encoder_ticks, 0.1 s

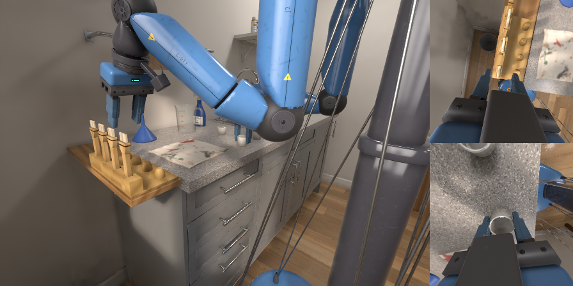R joints -11 -7 110 0 -103 100, 383 -155 938, 0 0 -100, -100 -1 0, 48. L joints 39 -9 140 16 -111 -30, 361 370 1107, 42 0 -91, 2 -100 0, 45. Torso joints 829. Base. Camera -110 573 1199, 64 -70 -31, -74 -68 1
1920,1966,3298,2049,877,3191,48,2497,1944,3644,2234,790,1708,45,829,0,0,2048

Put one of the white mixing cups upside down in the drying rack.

1924,1966,3321,2059,863,3189,44,2441,1929,3653,2212,807,1750,45,829,0,0,2048
